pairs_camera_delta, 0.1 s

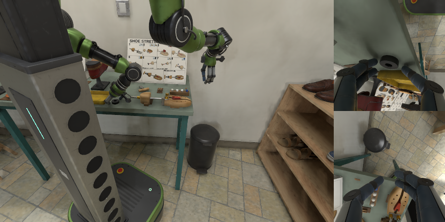R 222 -176 894, -1 83 55, 28 54 -80, 23, tips 0 -21 146, 12 19 146, -12 19 146. L -292 -64 878, -43 35 83, -63 54 -55, 52, tips 0 35 146, 12 -34 147, -12 -34 147. Base. Camera 1265, 2 -83 -56

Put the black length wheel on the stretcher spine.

R: position x=+0 y=+0 z=+0 grip=-1 thumb thumb_x=+0 thumb_y=+0 thumb_z=+0 index index_x=+0 index_y=+0 index_z=+0 middle middle_x=+0 middle_y=+0 middle_z=+0 | L: position x=+0 y=+0 z=+0 rotation rx=-0.7 ry=-0.2 rz=+0.3 grip=-4 thumb thumb_x=+0 thumb_y=-4 thumb_z=+0 index index_x=+0 index_y=+3 index_z=-1 middle middle_x=+0 middle_y=+2 middle_z=+0 | base forward=+0 left=+0 turn_left=+0.0
